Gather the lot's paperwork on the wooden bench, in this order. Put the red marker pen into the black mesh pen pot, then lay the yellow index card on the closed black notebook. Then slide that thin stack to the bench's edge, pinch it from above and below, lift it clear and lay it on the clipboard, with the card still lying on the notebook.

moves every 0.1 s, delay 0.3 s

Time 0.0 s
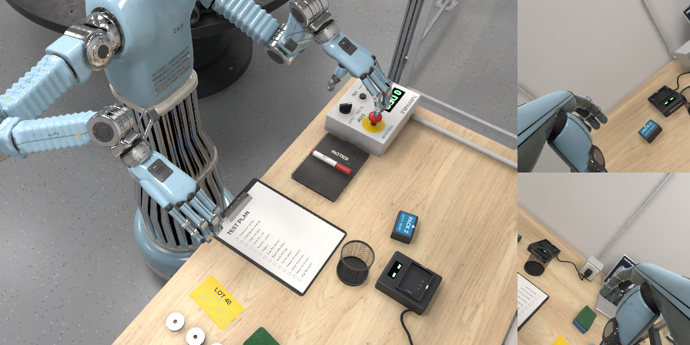C553 R464725389500600500581500442108t516523626i525655627m507655627r489656622l472656603e360698420 L557720468500600500419500558108t516477626i525345627m507345627r489344622l472344603e516733534

hold
R500502500 L500503500
R500509500e501512499 L500509500e500510499
R500518500e502523499 L500518500e500519497
R500525500e502528499 L500524500e500525498
R501525500e501528499 L501525500e500526499
R500524501e502527499 L500524501e500525499
R500521501e501525499 L500521501e501522498
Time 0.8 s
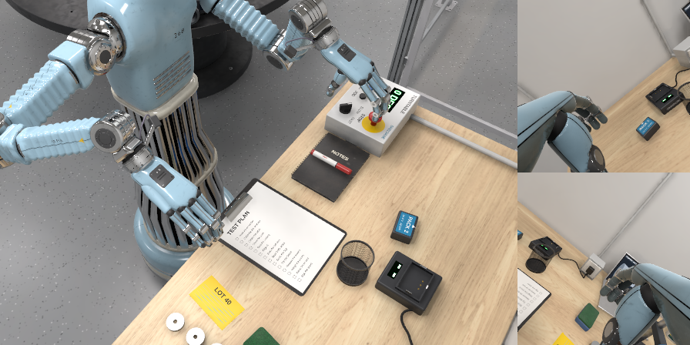C553 R464729389500600500581500442108t516523626i525655627m507655627r489656622l472656603e360703420 L557724468500600500419500558108t516477626i525345627m507345627r489344622l472344603e516738534

R500519501e502524499 L500519501e501521497
R499517501e502523499 L500517501e502520496
R499511500e502520498 L499511500e504515494
Re501511499 L499503500
R500499500
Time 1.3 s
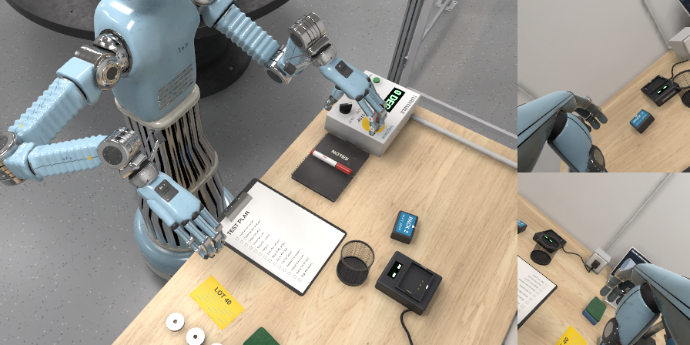C553 R464743389500600500581500442108t516523626i525655627m507655627r489656622l472656603e361718419 L557738468500600500419500558108t516477626i525345627m507345627r489344622l472344603e516751533

hold
hold
hold
hold
Ri498500500m499488502r500496501
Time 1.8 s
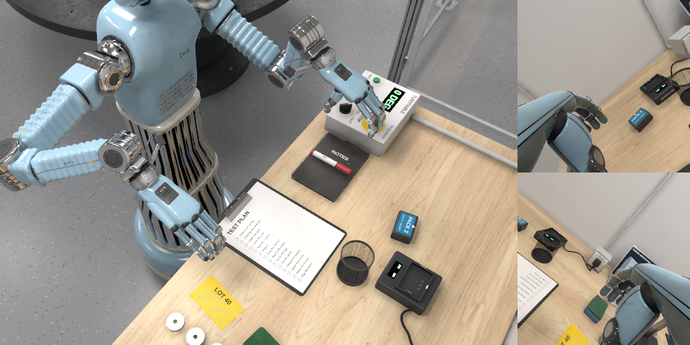C553 R464744389500600500581500442108t516523626i525655627m507655627r489656622l472656603e362723419 L557739468500600500419500558108t516477626i525345627m507345627r489344622l472344603e517755532

Ri495500500m498454497r499466504l501485510
Ri493500500m499430478r500426486l505444515
Ri493500500m501434462r501419459l508413489
Ri496500500m502460460r502446453l506426456
Rr502479464l502461449
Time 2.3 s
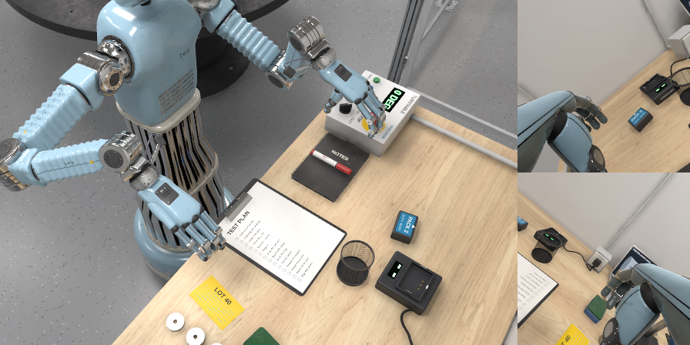C553 R464745389500600500581500442101t516523626i521655627m505624628r488634626l473647610e362723419 L557740468500600500419500558108t516477626i525345627m507345627r489344622l472344603e517755532

Rm501495489r501495485l501492472
Rm500498496r500499494l501499492
Rr500500497l502500497
Rl501500497
R505502508499497500500i500499500 L502499508
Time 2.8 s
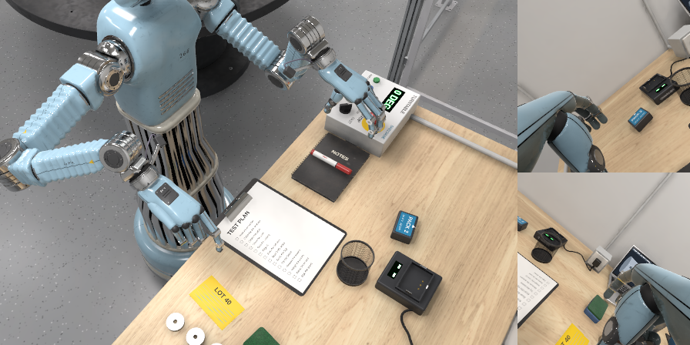C553 R464745389500600500581500442073t516523627i516655627m507569583r490563574l479560568e362723419 L557740468500600500419500558108t516477626i525345627m507345627r489344622l472344603e517755532

R515507519497492500500l501500498 L505498520
R525511532494486500500t500501500i500498501l501500497 L510498534t500499500i500501500m500501500r500503500l500502502
R532515542493482500500t500506501i500491503m500500497r500500498l501500496 L514498544t500494502i500505502m500503501
R536516547492480499500t500505500i500495500m500501500r500500501l501501498 L516498551t500495500i500505500m500505500r500505500l500503502
R537517549491478498500t500504500m500500501r500500501 L516498555i500504500m500505500r500505500l500503502e510505537
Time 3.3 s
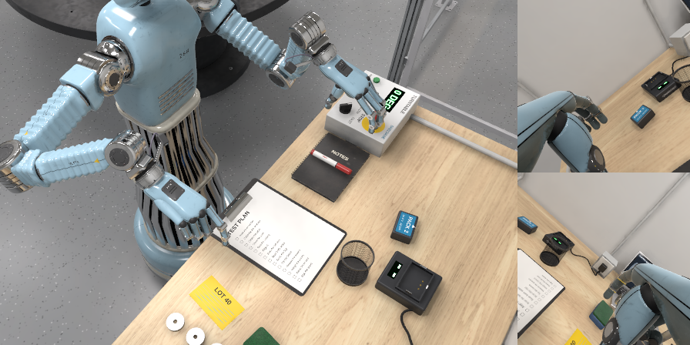C553 R468747394500600497586498448072t516523626i516654627m507569582r490563571l479560565e363723418 L558739474500600500419500558108t516477626i525345627m507345627r489344622l472344603e518756534

R537517550491478498500t500505502i500499498 L515499556t500496501i500503499m500504500r500505500l500505501e512502546
R538515550491477498500t500503502i500496499 L515499557i500504500m500505500r500505500e512496559
R539515550491477497500t500507500i500489500 L516498557t500494501i500504500m500505500r500505500l500504499e509489570
R539517550491477497500i500495500 L516498556t500494499i500504500m500505500r500505500l500504499e503485576
R538518550491477497500t500511499i500495500 L514499554i500504500m500505500r500505500l500505500e495483574
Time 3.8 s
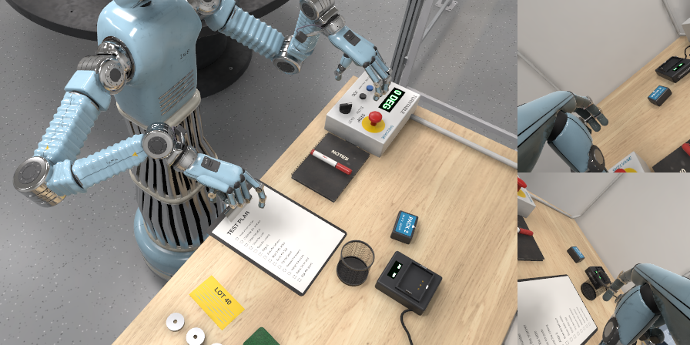C553 R486755417505598483598492482063t516529627i516648628m507569582r491563572l479561563e376733414 L566739499500600500419501559104t516471627i525351628m506351627r489351622l472350607e522759553

R538518550490477497500i500495500 L512499551i500504500m500505500r500504500l500503500e489482567
R537518550490477497500i500489500 L510498543i500505500m500504500e487486551
R537519551490477498500t500505499i500495500 L508498533t500497499e490493530
R537519550490477498500t500508500i500495500 L506498521t500497500
R536518549491477498500t500511500i500495500 L503499509t500498500
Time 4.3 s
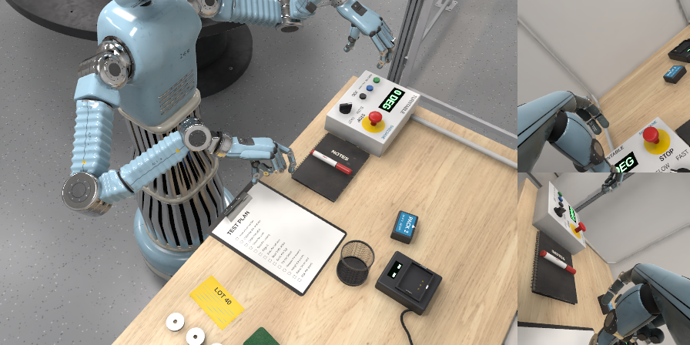C553 R510765446521593469595489531046t516540628i516637627m507569582r491563572l480561563e398746414 L574738532500600500419500559091t516466628i525358628m506359627r489359622l472357606e522751592

R535517547491478497500
R534517546492479498500t500505500i500495500 Li500502500m500501500
R531515540493481498500m500500499 Lt500497500i500503500m500502500
R525512532494485498500t499505500i500492500m500499496r500500497l501500497 Lt500499500i500501500m500501500
R516508520497490499500t499502500i500497500m500500499r500500499l501500500 Li500498500m500499500
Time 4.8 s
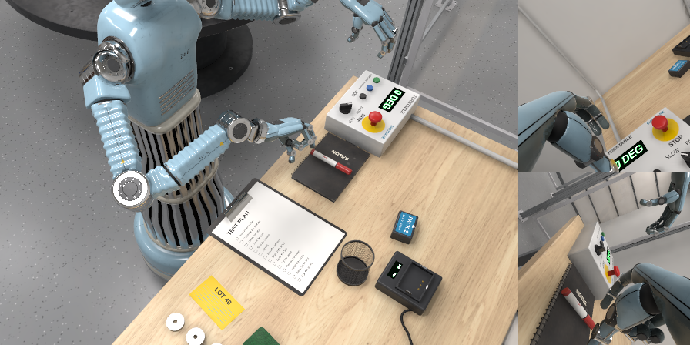C553 R530774473538585465573495568030t517552628i517627627m507569582r491563572l480561563e424750420 L576737539500600500419500559085t516463627i525361628m506361627r489360622l472357606e519749600

R506503508t499506500i500494500m500499497r500500497l501500498 Li500498500m500499500
R501501501t500499500i500503500m500500501r500500502l500500502
hold
hold
R502510500t500501500i500497500m500499500r499500500l501500500
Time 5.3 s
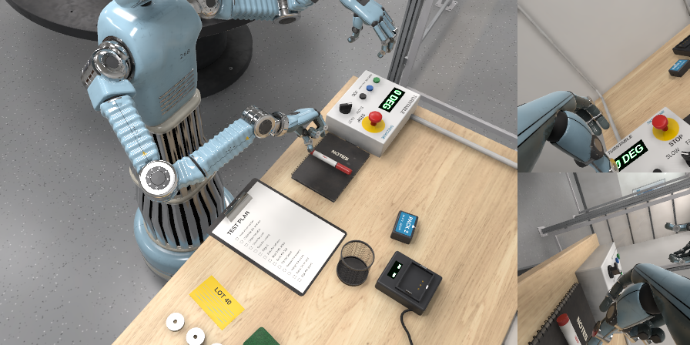C553 R540779485546582466558500581024t516555628i517621627m507570581r491563570l480561562e438749426 L576737539500600500419500558084t516461627i525361628m506361627r489360622l472357606e519749600

R503520500t499504500i500492500m501499497r499500497l501500497
R503525500i500495500m500499500r499500500l501500500
R503524499t500504499i500495500r500500501
R502521499
R501517500t500504499
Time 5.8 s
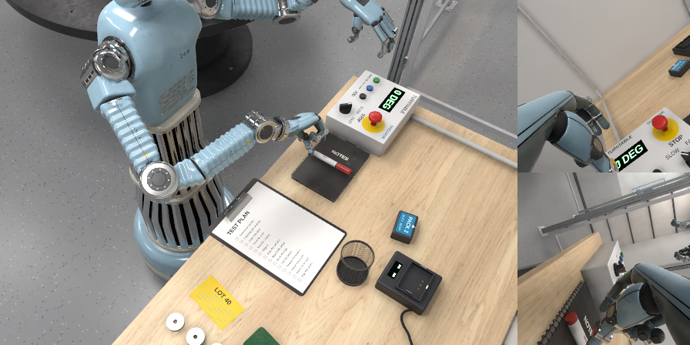C553 R541785485546582467559500581022t517556628i516618627m507569581r490563570l479561561e438751427 L576737539500600500419500558084t516461627i525361628m506361627r489360622l472357606e519749600

R500510500t499505499
Rt499502500i500496500m501499499r500500499l501500499
Rt499505500i500493499m501499496r500500496l501500496
R500500500t499501500i500499500m501500500r500500499l501500500
Rt499503499i500499500m500500499l501500500
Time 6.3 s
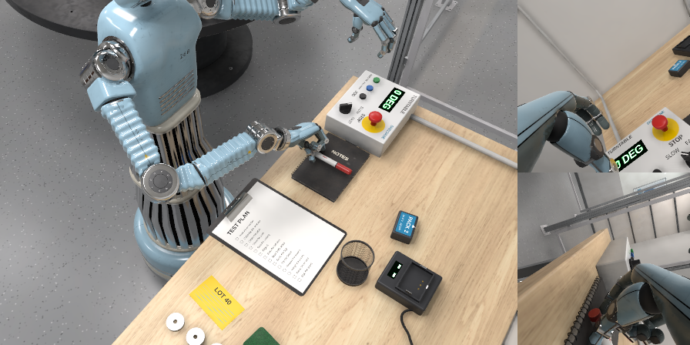C553 R542793485546582467559500581015t517561627i516615627m506569582r490563572l479561563e437756429 L576737539500600500419500558084t516461627i525361628m506361627r489360622l472357606e519749600

Rt499501500i500503501m500499500r500500502l501500502
Rt499504499i500496500m500499500
Rt499505499i500495500
Rt499504499
Rt499504502i500497500
Rt499505501i500499500
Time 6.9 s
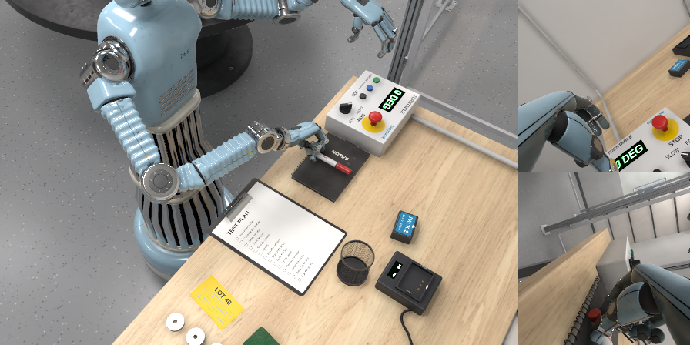C553 R542793485546582467559500581009t517565627i516610627m507569581r491563571l480561562e437756429 L576737539500600500419500558084t516461627i525361628m506361627r489360622l472357606e519749600

Rt499505500i501494500m500499499r500500499l500500499
Rt499506497i501490498m501499496r500500496l501500496
Rt499508497i501488498
Rt499506499i501493498m501499496r500500496l501500496
Rt499504499i500497500m500499496r499500496l501500497
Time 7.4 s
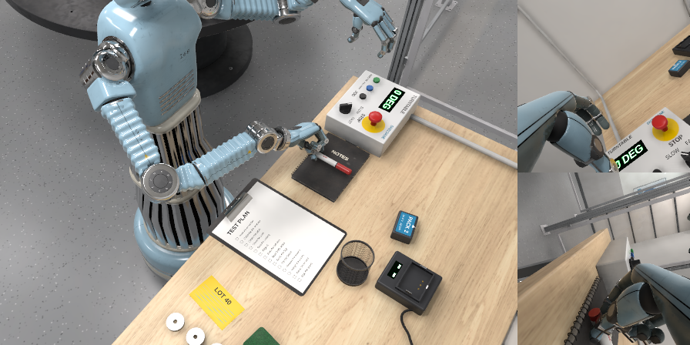C553 R542793485546582467559500581000t518572627i517605627m507568582r491563571l479561562e437756429 L576737539500600500419500558084t516461627i525361628m506361627r489360622l472357606e519749600

R499500500t499503498r499500496l501500497
Ri500495499m501499496r499500496l500500497
R500502500t498503497i501493498m501499496r500500496l500500497
R500501500t499502498i501495499m501499496r500500496l500500497
R500498500t499503499m500499496l500501497
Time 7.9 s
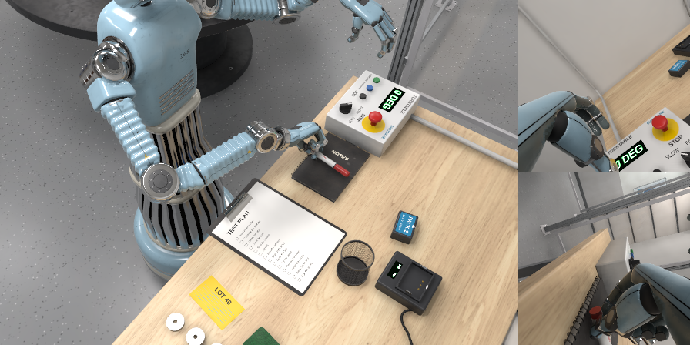C553 R542793485546582467559500581000t518574626i517603627m506566579r491562565l479561556e437756429 L576737539500600500419500558084t516461627i525361628m506361627r489360622l472357606e519749600

R500486500m500499496r499501497l500501497
R501472500t499506499i501493499m500499496
R500468500t500507498i501493499m501499496r499502499
R499472500i501493499m501499496r500502499
R499483500t500508498i501492499m500500496
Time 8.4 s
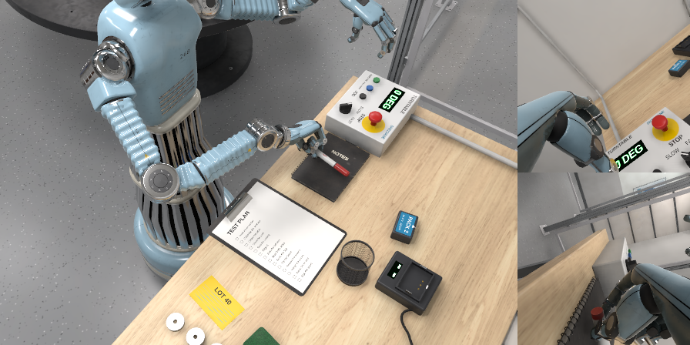C553 R542791485546582467559500581000t517572626i517602627m507566575r491562560l478562552e438755429 L576737539500600500419500558084t516461627i525361628m506361627r489360622l472357606e519749600

R500494500r500502499
Rm500500496
Rt501509497i502491498m500500496
R500498498500501500500
R502490487505506499500m500500497
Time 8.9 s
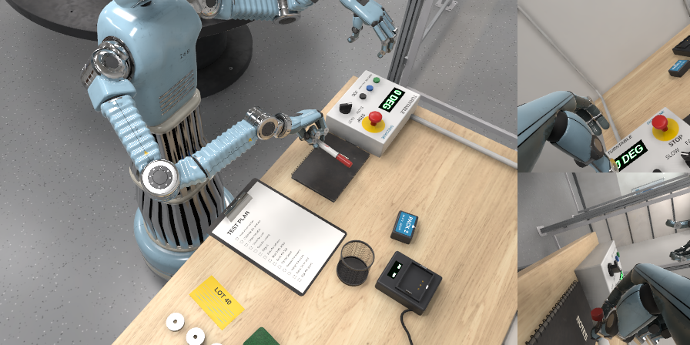C553 R542780485546582467559500581000t517573627i517601627m507567571r491564558l478562551e439749426 L576737539500600500419500558084t516461627i525361628m506361627r489360622l472357606e519749600

R506482474511512499500i501490497m500501497
R508477465515516498500
R509475462517517498500
R509475461517518498500t501510496i502488497
R508476461516518498500t501511496
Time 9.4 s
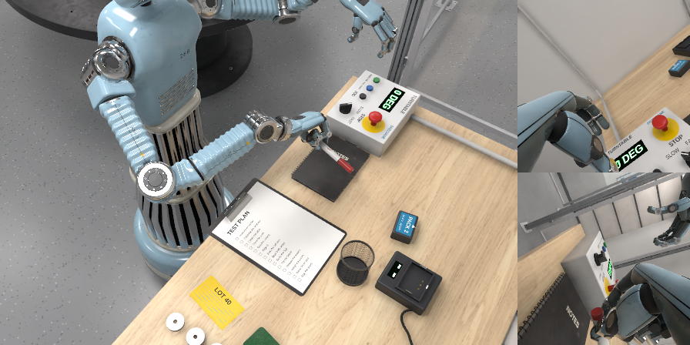C553 R544775477543585471568491573000t517573626i517601627m507569567r490565558l478562551e437749425 L576737539500600500419500558084t516461627i525361628m506361627r489360622l472357606e519749600

R508477462516518498500
R508477462516518498500
R509478463516518497500
R509479464516518497500
R508480463516518498500
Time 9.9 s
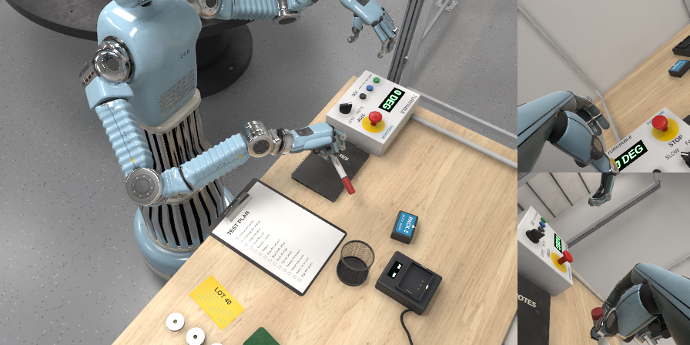C553 R548762457538591486587470539000t517574626i517601627m507569567r490565558l478562551e431752423 L576737539500600500419500558084t516461627i525361628m506361627r489360622l472357606e519749600

R507480463516518498500
R507481464516519497500
R507482464516519497500
R506485464516518498500
R506487463516518498500
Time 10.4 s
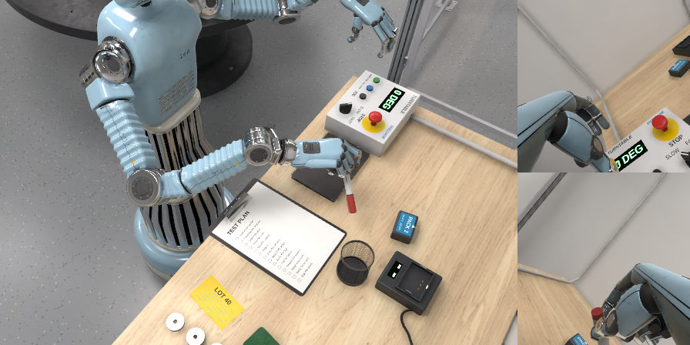C553 R553750437539592502592461497000t517574626i517601627m507569567r490565558l478562551e432754425 L576737539500600500419500558084t516461627i525361628m506361627r489360622l472357606e519749600

R507488463516518497500
R507488464516518497500
R507490465516518498500
R507492466516518498500
R507495466516519498500
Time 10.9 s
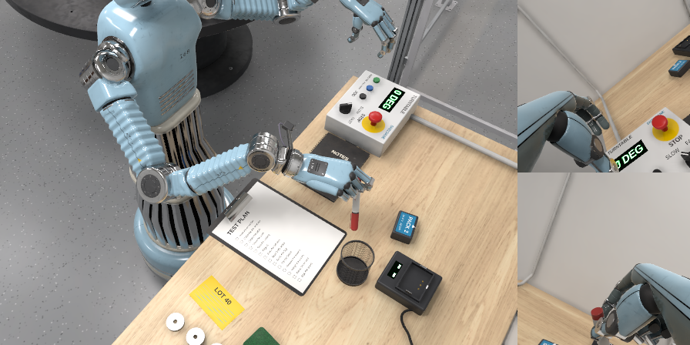C553 R557743418546587517582465455000t517574626i517601627m507569567r490565558l478562551e438754429 L576737539500600500419500558084t516461627i525361628m506361627r489360622l472357606e519749600

R507496466516519498500
R508497467516518498500
R508499468516518498500
R508500471515516498500
R507501476512513498500
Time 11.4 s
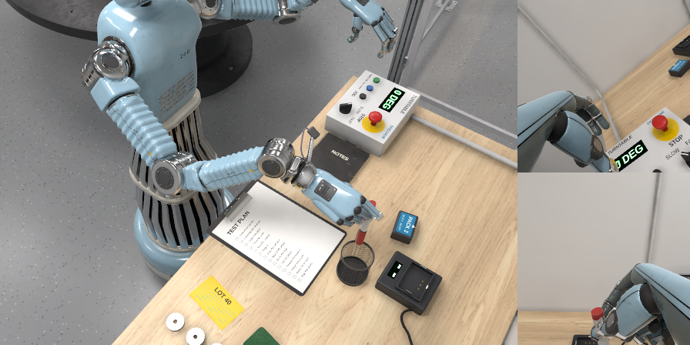C553 R562739399557578527560483422000t517574626i517601627m507569567r490565558l478562551e448749433 L576737539500600500419500558084t516461627i525361628m506361627r489360622l472357606e519749600

R504500487506508499500
hold
hold
hold
R498511502
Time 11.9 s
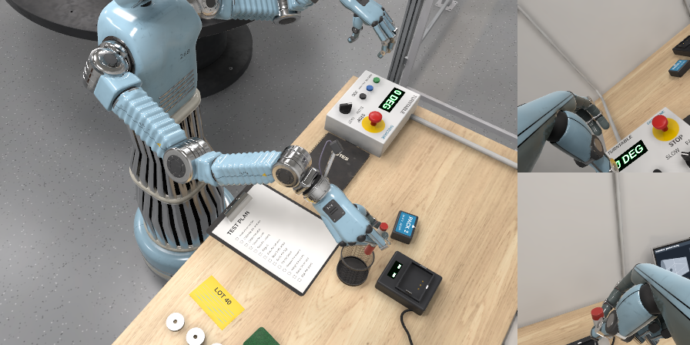C553 R565739387565570530541500409000t517574626i517601627m507569567r490565558l478562551e456739435 L576737539500600500419500558084t516461627i525361628m506361627r489360622l472357606e519749600

R496523503
R494532504
R493536504500500500500
R492536503i502487496
R493533502
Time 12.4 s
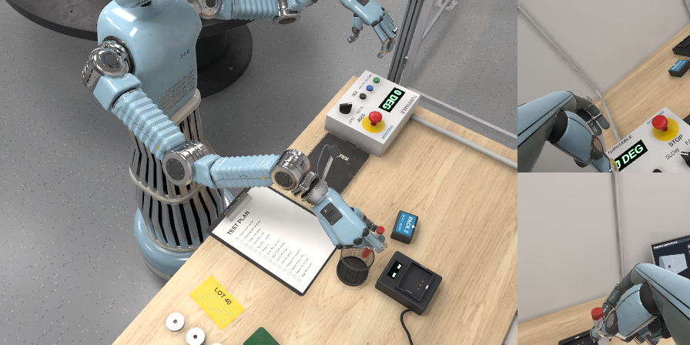C553 R564745388565570529541500409000t517574626i517601627m507569567r490565558l478562551e455743436 L576737539500600500419500558084t516461627i525361628m506361627r489360622l472357606e519749600

R494527502
R496522501
R498519501
R499517500t501507497i501490497
R499510500t500503499i500497499
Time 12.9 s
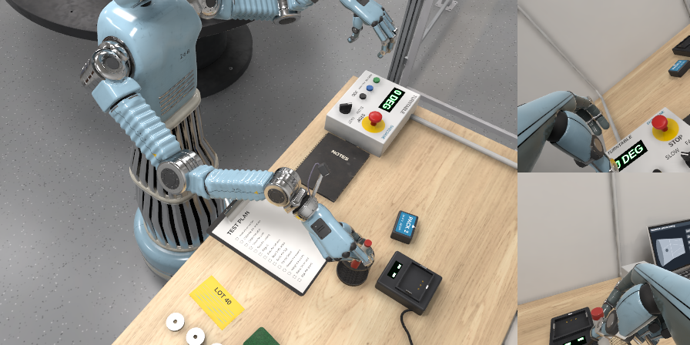C553 R561763389565570529541500409000t517574626i517601627m507569567r490565558l478562551e449755438 L576737539500600500419500558084t516461627i525361628m506361627r489360622l472357606e519749600

Rt500499500i500501500
Rt500497500i500503500
Rt500496502i500505500
Rt500491499i500511500m500499506r500499506l501498504
Rt499493499i499509500m500500508r500499505l502497505
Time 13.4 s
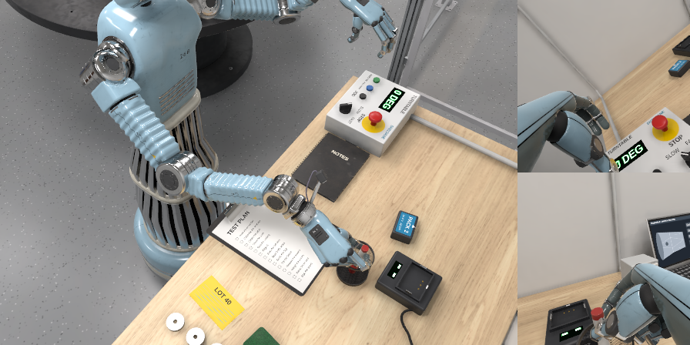C553 R560769389565570529541500409000t517572626i517603627m507569566r490565558l478562551e448758440 L576737539500600500419500558084t516461627i525361628m506361627r489360622l472357606e519749600

Rt499496499i499505500m500501508r500499509l501500505
Rt500502501m500501508r500500505l501500503
Rm500500507r499501505l501500502
Rt500501498i500504500m500500503r500500503l501500502
Rt499496499i501506500l501500502
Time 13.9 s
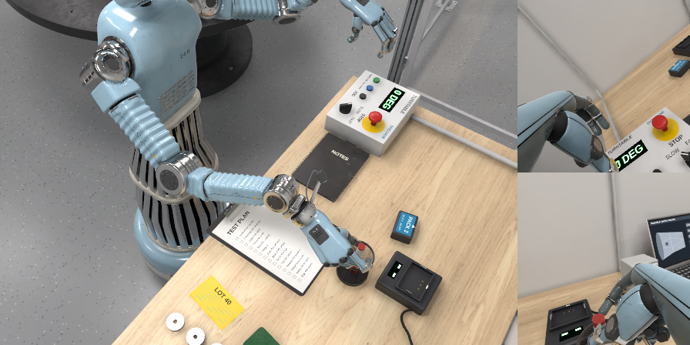C553 R560769389565570529541500409012t516562629i516613627m507569574r491563565l479560557e448758440 L576737539500600500419500558084t516461627i525361628m506361627r489360622l472357606e519749600

Rm500499502r500500503l501500502
R500500500i500502500m501499502l501500502
Rr500500502l501500502
Rl501500502
hold
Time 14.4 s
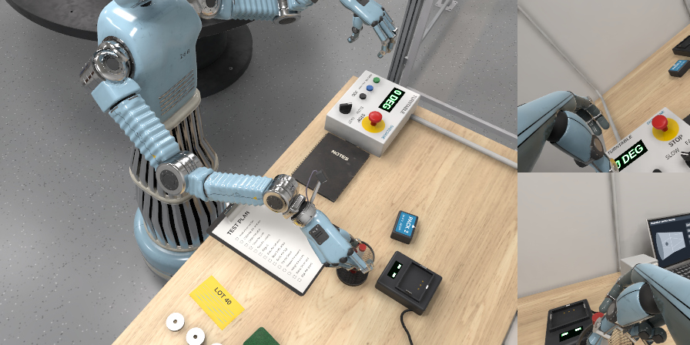C553 R560769389565570529541500409018t517560627i517618627m506571578r491563569l479560560e448758440 L576737539500600500419500558084t516461627i525361628m506361627r489360622l472357606e519749600

hold
R499485500t498499500i500501500
R497472499500501500500t498498500i500502500
R489467496501504501500
R479473492502509502500m500499502e496495492
R464487486502515504500t498500500
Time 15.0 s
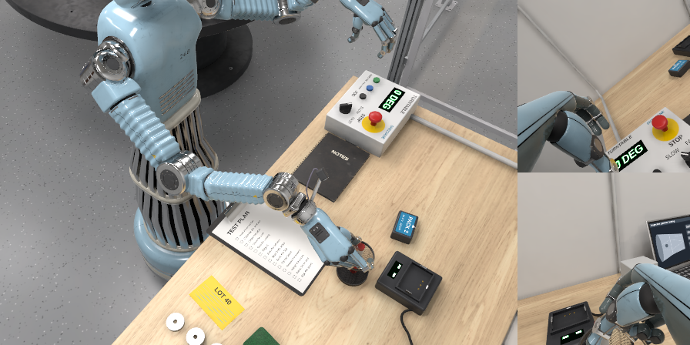C553 R560765389565570529541500409019t518559627i516618627m507570579r491563571l480560562e448758439 L576737539500600500419500558084t516461627i525361628m506361627r489360622l472357606e519749600

R452502481502520505500
R447512479502523505500
R447516479502524505500i500499500m500499502
R448521480501524505500t499502500i501496500m500499500r500500499l500501499
R449524481500524504500t499500500i500499500m500499501r499500500l500501500
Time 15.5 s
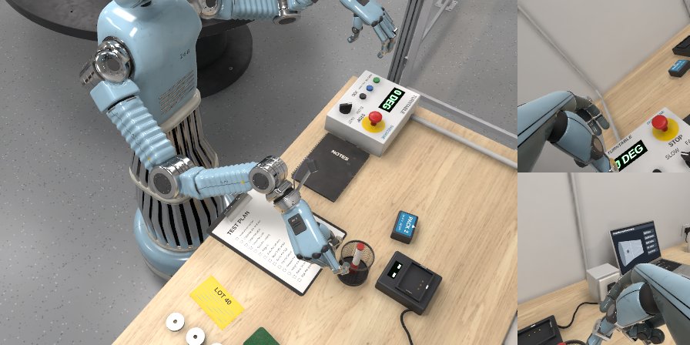C553 R546757383566573517520504402021t517558628i516620627m507570580r491563571l480560562e444758436 L576737539500600500419500558084t516461627i525361628m506361627r489360622l472357606e519749600

R450527482500524503500t499502500i500497500r500500499e485514503
R450528483499524503500t499500500i500501500r500500501
R451528483498524503500t499502499l501500501
R452528483499524503500
R455526483499523503500
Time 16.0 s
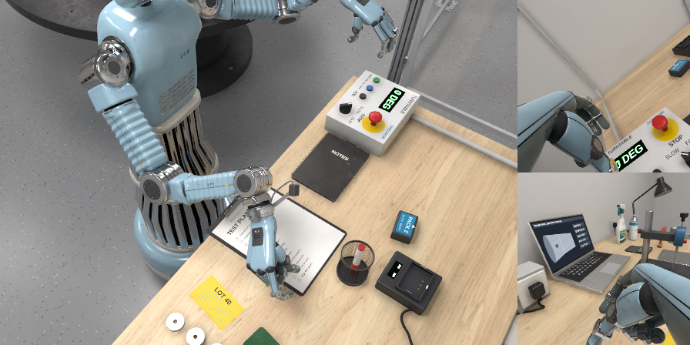C553 R515770370562577486471506404018t517558628i516617627m506569580r491563571l479561562e436767438 L576737539500600500419500558084t516461627i525361628m506361627r489360622l472357606e519749600

R458523483498521502500t499500500
R465518485498517502500
R474512488499513502500e497498496
R486506494
R495501498500503501500
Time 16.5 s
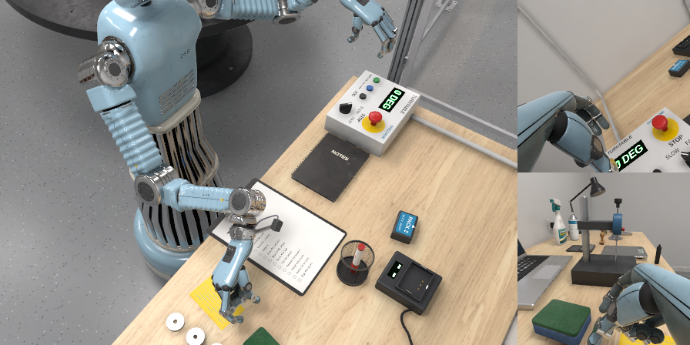C553 R492782360549578462438502422016t517561627i517618627m506569581r491563572l480561563e431773440 L576737539500600500419500558084t516461627i525361628m506361627r489360622l472357606e519749600

R499500500500501500500
hold
R500502500
R500510501
R500519502
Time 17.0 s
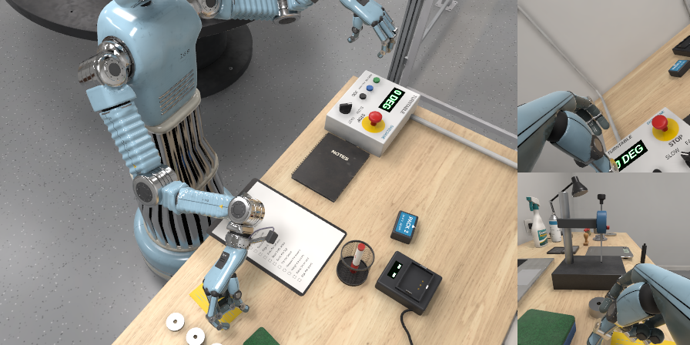C553 R485785356543579456428500430017t517560627i517618627m506569581r491563572l480561563e430772439 L576737539500600500419500558084t516461627i525361628m506361627r489360622l472357606e519749600

R500522502
R499521502
R497516504
R495510506
R493505509502498502500
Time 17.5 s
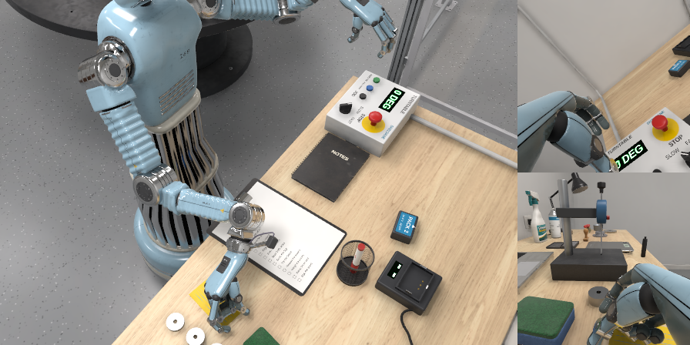C553 R485792357543579456429500430017t517560627i517618627m506569581r491563572l480561563e430774441 L576737539500600500419500558084t516461627i525361628m506361627r489360622l472357606e519749600

R492501512504495504500
R488500515506493507500
R486500517508492509500
R484500518509492509500i499500501
R482500518509492510500e482504497
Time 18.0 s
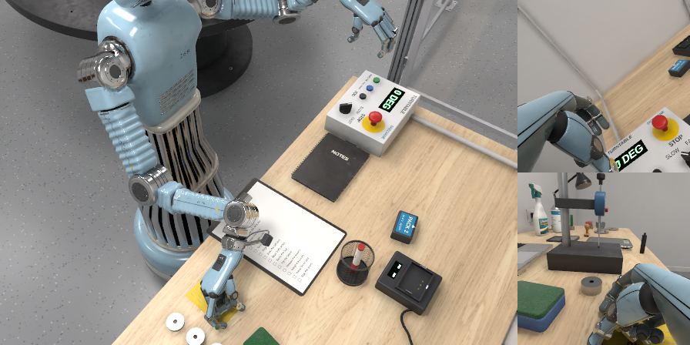C553 R482797362542582461432500427018t517560627i517618627m506569581r491563572l480561563e426778444 L576737539500600500419500558084t516461627i525361628m506361627r489360622l472357606e519749600

R480499517509495511500
R480499515509499512500
R481499513509500511500
R483500513508500509500
R484500511506500508500e498502502
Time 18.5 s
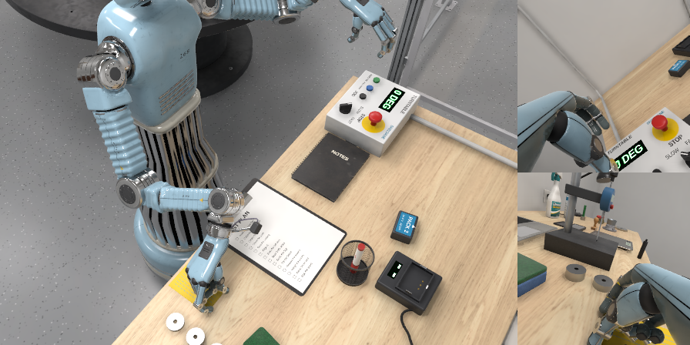C553 R472796372529593478442499419017t517560627i516618628m506569581r491563572l480561563e417781443 L576737539500600500419500558084t516461627i525361628m506361627r489360622l472357606e519749600

R487500509505500507500e502504506
R493500505
R497501502
Ri500500499
hold
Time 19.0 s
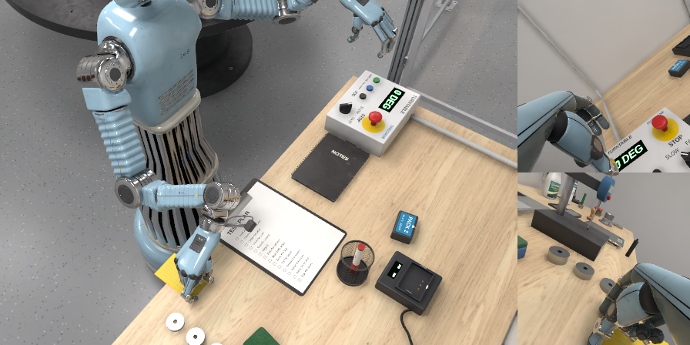C553 R463796378515598489442500419017t517560627i516618628m506569581r491563572l480561563e415781444 L576737539500600500419500558084t516461627i525361628m506361627r489360622l472357606e519749600

hold
hold
hold
R501496499
R502492499e509499502
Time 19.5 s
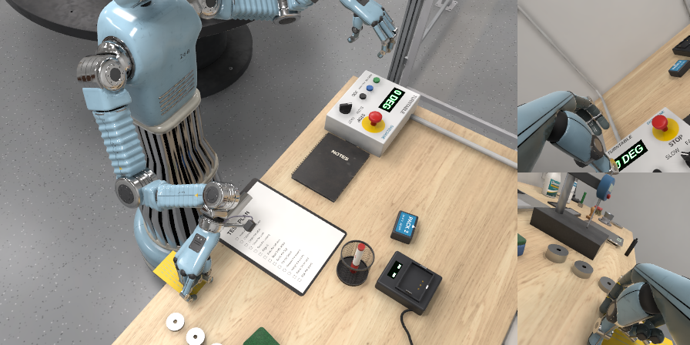C553 R463797379514598489442500419017t517560627i516618627m506569581r491563572l480561563e415782444 L576737539500600500419500558084t516461627i525361628m506361627r489360622l472357606e519749600

R503485498e514498504
R503479498e516497503
R499476491497499500500e513498503
R495477483493497500500e508501505
R488480473488495500500e498506507
